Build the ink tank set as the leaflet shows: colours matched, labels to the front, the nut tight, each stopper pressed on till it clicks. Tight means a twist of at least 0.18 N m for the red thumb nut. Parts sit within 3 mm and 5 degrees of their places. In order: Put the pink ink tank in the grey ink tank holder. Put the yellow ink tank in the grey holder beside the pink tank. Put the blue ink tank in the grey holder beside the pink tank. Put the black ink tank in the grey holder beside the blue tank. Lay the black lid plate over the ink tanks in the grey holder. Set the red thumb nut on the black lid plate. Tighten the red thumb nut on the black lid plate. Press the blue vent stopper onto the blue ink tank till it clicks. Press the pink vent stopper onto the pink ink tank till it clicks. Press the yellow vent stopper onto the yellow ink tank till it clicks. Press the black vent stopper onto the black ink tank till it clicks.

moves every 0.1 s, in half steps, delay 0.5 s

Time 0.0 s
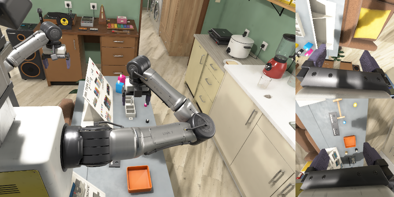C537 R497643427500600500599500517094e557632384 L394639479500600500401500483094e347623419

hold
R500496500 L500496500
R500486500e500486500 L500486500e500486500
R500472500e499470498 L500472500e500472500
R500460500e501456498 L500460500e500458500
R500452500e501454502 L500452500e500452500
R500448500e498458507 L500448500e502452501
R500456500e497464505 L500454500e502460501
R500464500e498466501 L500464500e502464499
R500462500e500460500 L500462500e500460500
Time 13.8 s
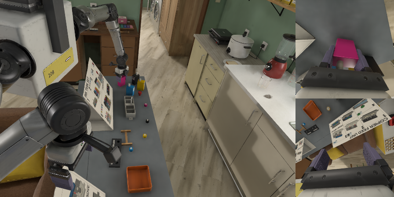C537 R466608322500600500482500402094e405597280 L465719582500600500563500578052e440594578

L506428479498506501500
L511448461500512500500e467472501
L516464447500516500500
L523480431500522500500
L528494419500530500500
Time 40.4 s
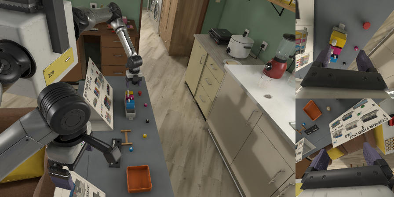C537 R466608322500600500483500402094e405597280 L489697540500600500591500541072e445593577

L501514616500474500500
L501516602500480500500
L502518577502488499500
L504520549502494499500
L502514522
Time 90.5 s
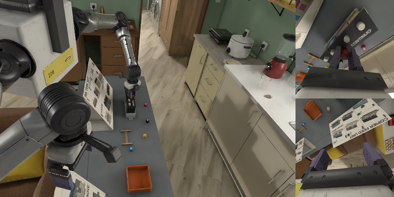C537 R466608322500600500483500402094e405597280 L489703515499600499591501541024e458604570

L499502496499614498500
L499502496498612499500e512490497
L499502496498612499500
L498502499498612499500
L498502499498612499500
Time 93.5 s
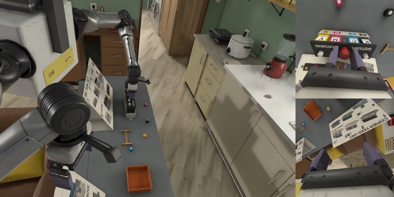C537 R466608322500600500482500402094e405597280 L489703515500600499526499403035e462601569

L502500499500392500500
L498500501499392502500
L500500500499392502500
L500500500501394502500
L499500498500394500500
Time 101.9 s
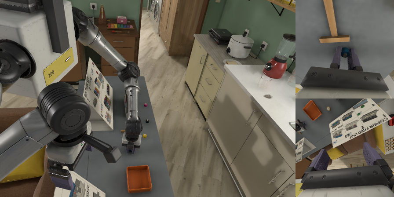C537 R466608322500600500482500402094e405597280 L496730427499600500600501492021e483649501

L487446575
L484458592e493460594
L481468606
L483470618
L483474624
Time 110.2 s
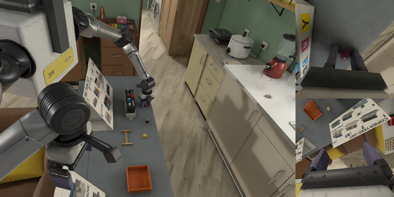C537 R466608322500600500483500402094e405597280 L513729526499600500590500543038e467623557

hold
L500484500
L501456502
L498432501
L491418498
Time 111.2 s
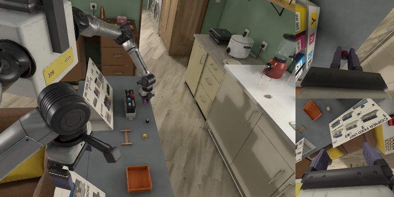C537 R466608322500600500483500402094e405597280 L513719526500600500590500543021e464616563

L415462488
L425486487
L441512490
L461530495
L479542498
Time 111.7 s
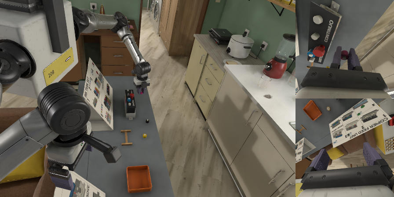C537 R466608322500600500483500402094e405597280 L498698524500600500590500543021e452602573

L492536500
hold
hold
L502500499
hold
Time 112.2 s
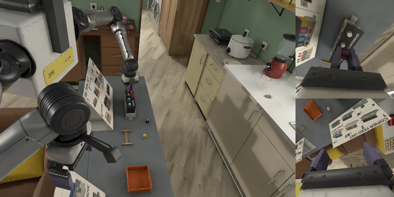C537 R466608322500600500482500402094e405597280 L483699522500600500590500543021e449601575

hold
hold
L500502500
hold
hold
hold
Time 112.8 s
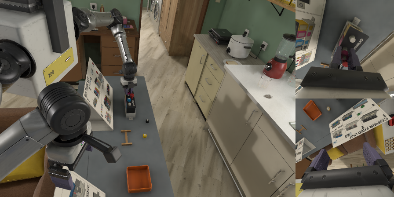C537 R466608322500600500483500402094e405597280 L482702522499600500590500543021e449602574

L501500502
L499500504
L500502506
L499504504
L500506500
L499510498
L499512498
L498512501
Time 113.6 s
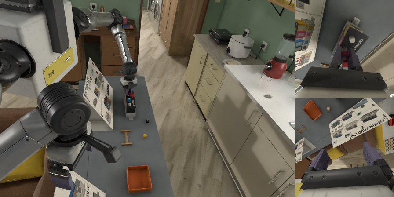C537 R466608322500600500482500402094e405597280 L482703522499600500590500543021e449602574

L498510501
L498512501
L500512500
L498498501
hold
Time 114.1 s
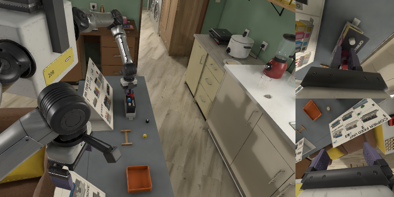C537 R466608322500600500482500402094e405597280 L482705522499600500590500543021e450604574

hold
hold
hold
hold
L500502500
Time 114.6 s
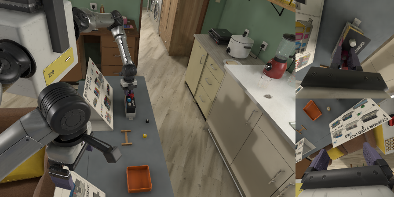C537 R466608322500600500483500402094e405597280 L482706522499600500590500543021e450604574

L500506500
L498510501
L498514501
L496518501
L500500500
L498500501
hold
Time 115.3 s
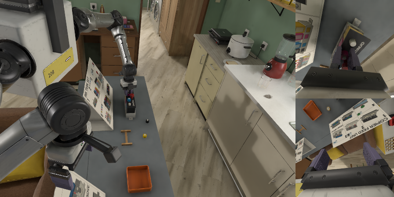C537 R466608322500600500482500402094e405597280 L482706522500600500590500543021e450604573

hold
hold
hold
L498500501500500500515
L498500501500500500510
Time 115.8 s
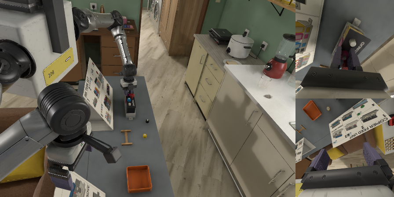C537 R466608322500600500483500402094e405597280 L482706522500600500590500543021e450604574

hold
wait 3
L502496501
L502474501
L502448499500500500507
L500436494
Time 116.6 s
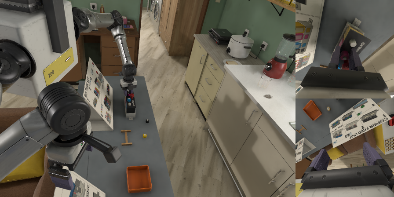C537 R466608322500600500483500402094e405597280 L482706522500600500590500543031e450604574

L502438485
L512454469
L520472454
L529496437
L537516427
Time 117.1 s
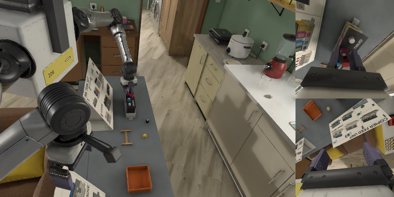C537 R466608322500600500483500402094e405597280 L482699522500600500590500543031e448599576

L541534415
L543544406
L547550405e571574429
L548552409
L548554409
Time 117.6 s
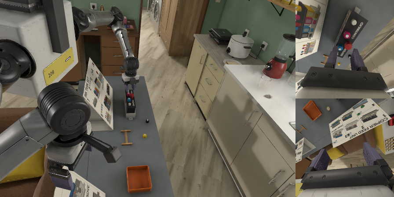C537 R466608322500600500482500402094e405597280 L488692509500600500590500543038e454605572

L546556401
L546556396
L545554399
L542552410
L538546424
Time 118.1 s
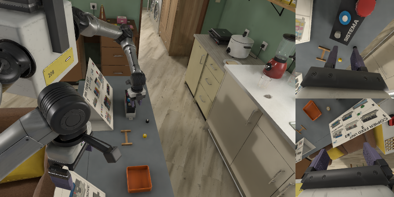C537 R466608322500600500482500402094e405597280 L499704487499600500590501543038e471625553

L528538446
L517530468
L509518487
L503506495
hold
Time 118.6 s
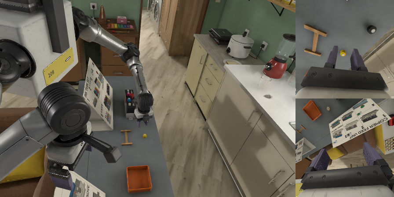C537 R466608322500600500482500402094e405597280 L511718461499600500590501543038e482639527

L500500500
hold
hold
L499514498
L499528496
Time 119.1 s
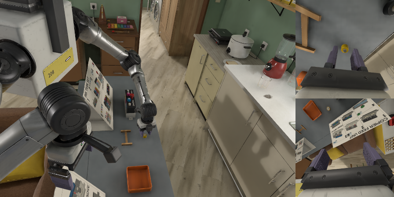C537 R466608322500600500483500402094e405597280 L514724454500600500590500543038e483642521

L499530496
L504522501500500500473
L503512503
L500504500
hold
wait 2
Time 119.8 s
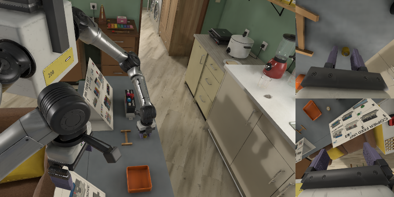C537 R466608322500600500482500402094e405597280 L515729454499600500590500543038e482644519

hold
hold
L501496502
L497476509
L494452521e505472538
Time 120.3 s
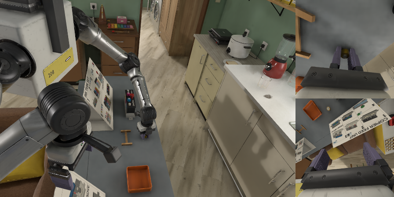C537 R466608322500600500482500402094e405597280 L515730454499600500590500543021e482645518

L482436545e500460565
L471430565
L459436585
L454444597
L450454607
L448458613
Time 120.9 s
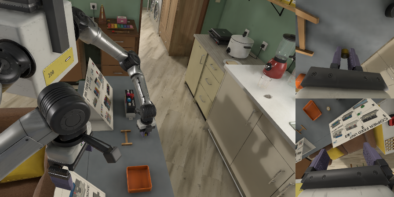C537 R466608322500600500482500402094e405597280 L513723457500600500590500543021e482639526

L451456615
L454454612
L459452606
L459454602
L461460599
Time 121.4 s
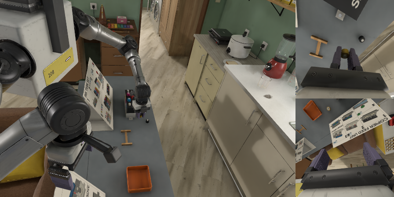C537 R466608322500600500482500402094e405597280 L501706485500600500590500543021e471625553

L460470596
L464482582
L467498570
L474522552
L481542535
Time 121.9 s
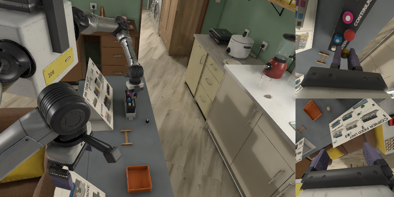C537 R466608322500600500482500402094e405597280 L490695511500600500590500543021e453604572

L489552518
L497550505
L500532500
hold
hold
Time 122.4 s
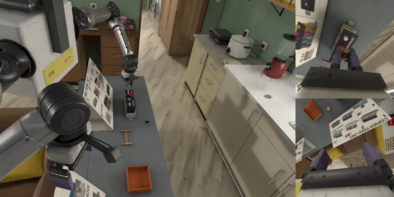C537 R466608322500600500482500402094e405597280 L481696530499600500590501543021e444595577

L500498500
hold
hold
hold
hold
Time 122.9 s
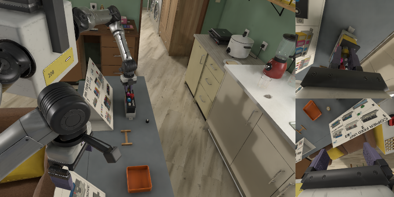C537 R466608322500600500483500402094e405597280 L481703531499600500590500543021e445599576

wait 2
L501502502
L500506500
L500510500
L499512498
L500512500
L500512500
L499512498
L499510498
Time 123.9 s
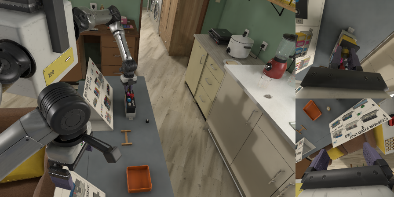C537 R466608322500600500482500402094e405597280 L481704531499600500590501543021e446599576

hold
L499500498
hold
hold
hold
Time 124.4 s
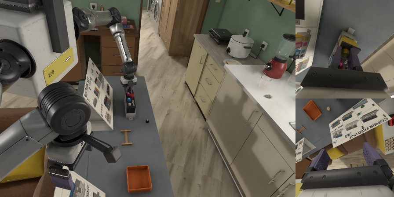C537 R466608322500600500483500402094e405597280 L481706531500600500590500543021e446601576

hold
hold
L499500498500500500515
L499500498500500500510
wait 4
L500486500
L504464499
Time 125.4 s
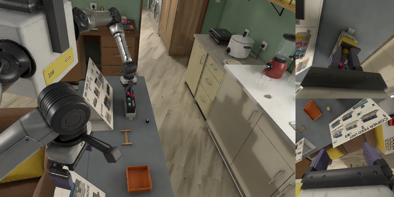C537 R466608322500600500482500402094e405597280 L481706531500600500590500543022e446601576

L510448493500500500507
L519446480
L531460464
L541476450
L553494438
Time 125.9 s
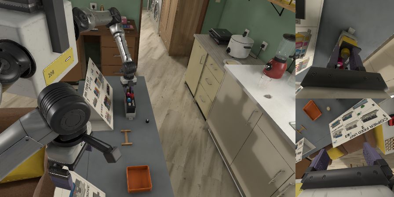C537 R466608322500600500482500402094e405597280 L481704530500600500590500543031e446599576

L564508429
L572520420
L572532412
L569536410
L564538414e565560431
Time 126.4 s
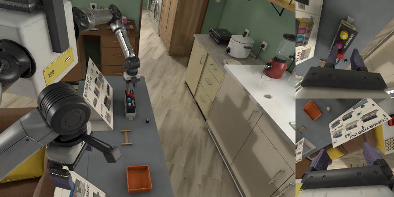C537 R466608322500600500482500402094e405597280 L489694522499600500590500543038e450601574

L556542427e557550433
L547550442
L537558456
L525564465
L514564477
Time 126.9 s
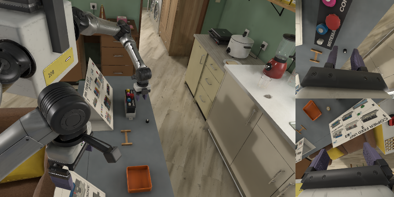C537 R466608322500600500482500402094e405597280 L509702497499600500590501543038e468620558

L503558491
L499540498
L498520501
hold
L501500502
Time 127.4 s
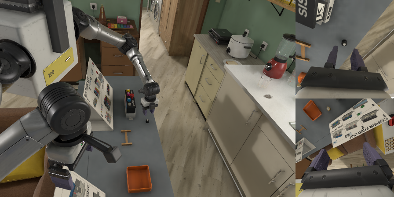C537 R466608322500600500482500402094e405597280 L518716486499600500590501543038e476632544

L499500502
hold
hold
hold
L500514500
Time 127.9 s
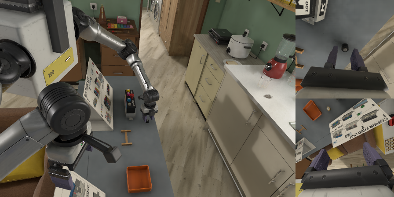C537 R466608322500600500483500402094e405597280 L518723485499600500590501543038e475635541

L498528501
L498532501
L499526502
L500514500
hold
L500500500
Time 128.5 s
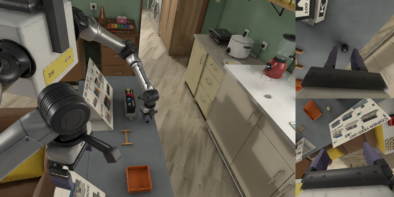C537 R466608322500600500482500402094e405597280 L518725486499600500590500543038e475636540

L500500500500500500473
hold
hold
hold
hold
